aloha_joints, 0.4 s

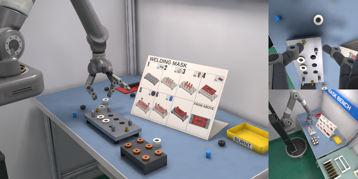R joints -15 33 -12 125 10 26 0, 489 31 117, 1 0 -100, 96 -29 1, 48, tips 0 -37 176, 30 121 160, 0 35 178, -30 125 157. Torso joints 893. Base. Camera -346 -1154 685, 62 70 -36, 74 -67 -3
[-0.258, 0.584, -0.206, 2.179, 0.173, 0.460, -0.008, 0.32, 0.000, -0.037, 0.176, 0.030, 0.121, 0.160, 0.000, 0.035, 0.178, -0.030, 0.125, 0.157, 0.893, 0.000, 0.000, 0.000]

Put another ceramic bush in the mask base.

[-0.392, 0.697, -0.225, 1.949, 0.124, 0.607, 0.092, 0.32, 0.000, -0.037, 0.175, 0.030, 0.127, 0.156, 0.000, 0.035, 0.178, -0.030, 0.125, 0.156, 0.893, 0.000, 0.000, 0.000]
